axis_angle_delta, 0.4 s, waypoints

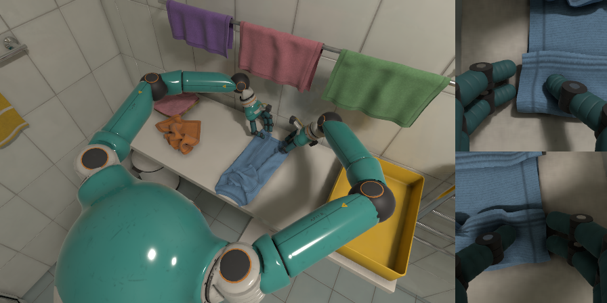R 617 -96 882, 6 51 -86, 100 -5 4, 25, tips 0 -22 146, 12 21 147, -12 21 146. L 624 7 881, 7 -49 -87, -100 -2 -7, 25, tips 0 22 145, 12 -21 147, -12 -21 147. Base. Camera -22 -296 1667, 48 37 -79, 59 -81 -2

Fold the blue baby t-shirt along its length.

right position: -0.2 0.0 -0.4; rotation: -0.82 0.52 -0.25 0.2; gripper: 1.4; thumb: 0.0 0.8 -0.3; index: 0.0 -0.7 -0.2; middle: 0.0 -0.5 -0.2
left position: -0.1 0.0 -0.3; rotation: 0.58 -0.26 0.77 0.1; gripper: 1.3; thumb: 0.0 -0.8 -0.2; index: 0.0 0.7 -0.2; middle: 0.0 0.6 -0.2
